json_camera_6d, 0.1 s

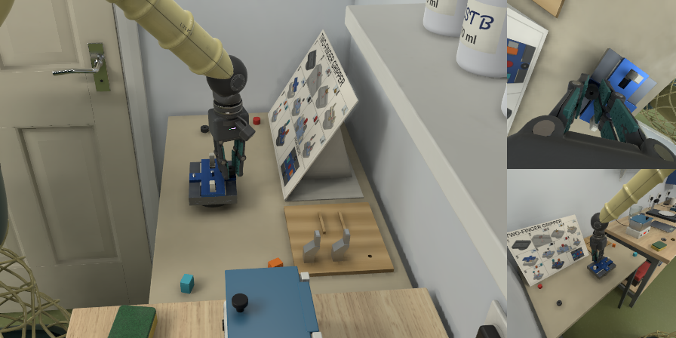R -54 -7 1305, 1 82 57, -94 20 -28, 21. Camera 774, 0 -82 -57
{"arm": {"position": [-0.054, -0.007, 1.305], "rotation": [0.345, 0.534, -0.772, -0.939, 0.202, -0.280], "gripper": 0.021}}

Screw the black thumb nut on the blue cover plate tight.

{"arm": {"position": [-0.054, -0.009, 1.305], "rotation": [0.352, 0.533, -0.770, -0.936, 0.206, -0.286], "gripper": 0.036}}
